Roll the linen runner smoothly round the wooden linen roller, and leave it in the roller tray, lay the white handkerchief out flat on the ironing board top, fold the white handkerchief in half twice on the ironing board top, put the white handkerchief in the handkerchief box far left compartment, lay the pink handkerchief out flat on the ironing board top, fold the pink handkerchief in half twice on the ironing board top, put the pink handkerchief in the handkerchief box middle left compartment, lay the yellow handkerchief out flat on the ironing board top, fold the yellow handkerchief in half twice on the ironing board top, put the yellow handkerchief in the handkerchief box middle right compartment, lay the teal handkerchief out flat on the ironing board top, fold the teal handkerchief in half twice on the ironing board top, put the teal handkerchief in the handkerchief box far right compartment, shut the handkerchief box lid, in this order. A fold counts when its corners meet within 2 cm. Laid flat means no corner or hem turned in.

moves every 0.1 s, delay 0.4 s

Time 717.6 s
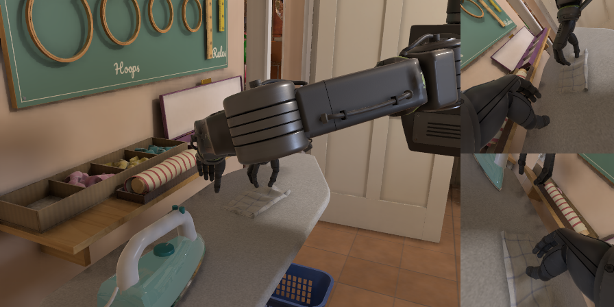C517 R521603512492600499401492487026t512520605i517559606m503558605r490559602l477560592e607553561 L490586473498598520512520403037t512485605i518436605m503436605r490436602l477434592e511527373

R491509474500516499500 L501489495503497501500i500499500
R490509475500516499500 L501489496503497501500
R492507479500514500500 L501490497
R495505486
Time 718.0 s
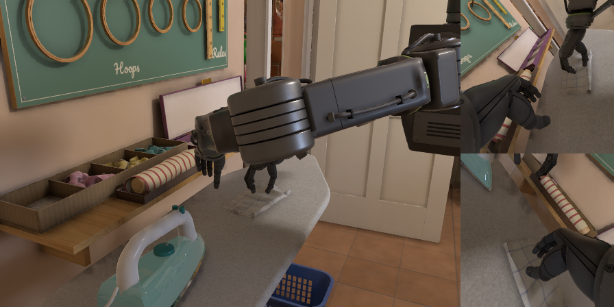C517 R518605504493600500400493505026t512520605i517559606m503558605r490559602l477560592e601559554 L489582471497597523515523404038t513486605i518435605m503435605r489435602l477433592e512525370

hold
hold
hold
hold
